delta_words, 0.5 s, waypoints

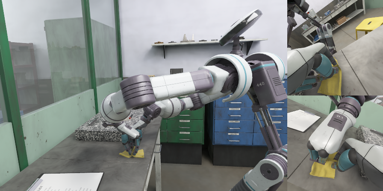R -75 535 1129, 2 98 -22, -98 6 17, 0, tips 21 47 154, 25 68 156, 9 56 78. L -84 529 1064, 3 100 -5, -98 4 18, 0, tips 22 -48 151, 25 -70 153, 9 -56 78. Camera 1401, -1 19 98, 100 4 0

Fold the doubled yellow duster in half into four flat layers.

R left 2 down 2 away 2 tipleft 1t500510496i501490496m500500502 L left 2 down 2 tipleft 1t500497499i500504499m500500501
